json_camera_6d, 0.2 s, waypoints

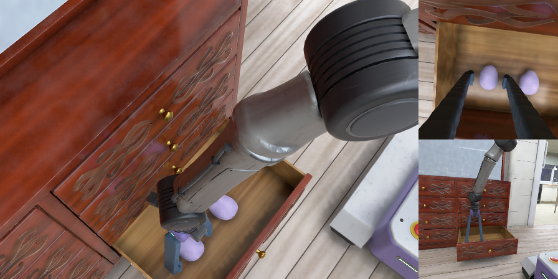R -55 288 1148, -1 42 91, 64 -70 33, 100. Camera 1276, 0 -42 -91
{"arm": {"position": [-0.055, 0.288, 1.148], "rotation": [-0.771, -0.580, 0.263, 0.637, -0.697, 0.330], "gripper": 0.100}}

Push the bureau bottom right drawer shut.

{"arm": {"position": [-0.054, 0.274, 1.117], "rotation": [-0.770, -0.586, 0.250, 0.637, -0.688, 0.349], "gripper": 0.100}}
